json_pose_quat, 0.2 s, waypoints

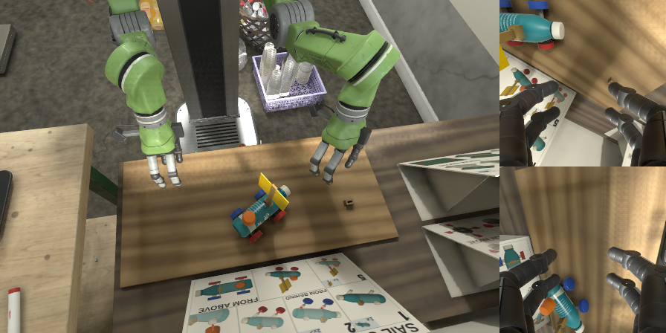R 528 -129 162, 34 0 -94, -94 4 -34, 60, tips 18 -38 147, 18 38 146, -18 38 146, -18 -38 147. L 598 254 204, 34 0 -94, -49 85 -18, 59, tips 18 38 146, 18 -37 146, -18 -37 146, -18 37 147. Base. Camera 798 -10 740, -39 12 -91, 18 98 5
{"right": {"position": [0.528, -0.129, 0.162], "rotation": [0.125, -0.684, 0.709, -0.120], "gripper": 0.060, "thumb": [0.018, -0.038, 0.147], "index": [0.018, 0.038, 0.146], "middle": [-0.018, 0.038, 0.146], "ring": [-0.018, -0.038, 0.147]}, "left": {"position": [0.598, 0.254, 0.204], "rotation": [0.167, -0.267, 0.948, -0.046], "gripper": 0.059, "thumb": [0.018, 0.038, 0.146], "index": [0.018, -0.037, 0.146], "middle": [-0.018, -0.037, 0.146], "ring": [-0.018, 0.037, 0.147]}, "base": [0.000, 0.000, 0.000]}

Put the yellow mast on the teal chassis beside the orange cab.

{"right": {"position": [0.528, -0.130, 0.162], "thumb": [0.018, -0.038, 0.146], "middle": [-0.018, 0.038, 0.147]}, "left": {"position": [0.598, 0.259, 0.201], "rotation": [0.167, -0.266, 0.948, -0.049], "thumb": [0.018, 0.037, 0.146]}}
